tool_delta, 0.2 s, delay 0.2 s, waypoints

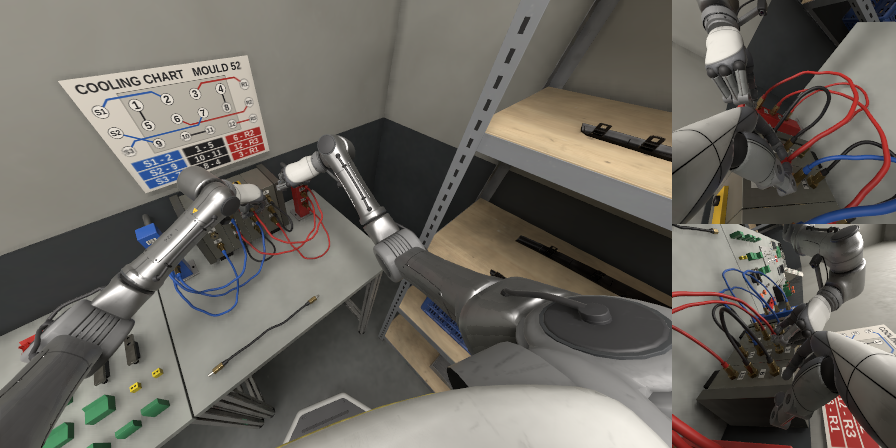R -164 481 631, -47 76 46, -81 -16 -57, 9, tips 17 32 122, 18 69 124, 7 47 80, -11 43 71. L -274 522 543, -22 94 26, -75 0 -66, 0, tips 18 -41 123, 19 -62 124, 7 -48 68, -11 -46 60. Base. Camera 712, 0 73 69, 100 0 0

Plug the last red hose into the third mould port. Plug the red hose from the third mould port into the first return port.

R500501500500500500501t500500500i500500500m500500500r500500500 L495499502500499501500t501488496i501511495m500500500r500500500 B500500500
